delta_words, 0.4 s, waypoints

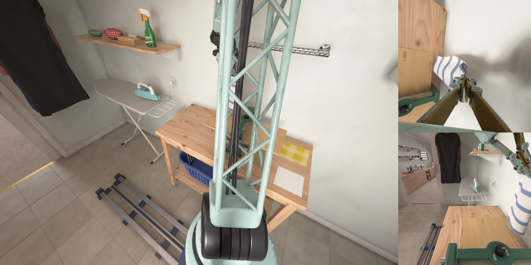R 227 336 943, 38 72 58, 41 -69 60, 2. Camera 749, 0 67 75, 100 0 0

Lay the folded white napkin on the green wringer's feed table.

R right 13 down 54 near 19 tipright 1 close 2
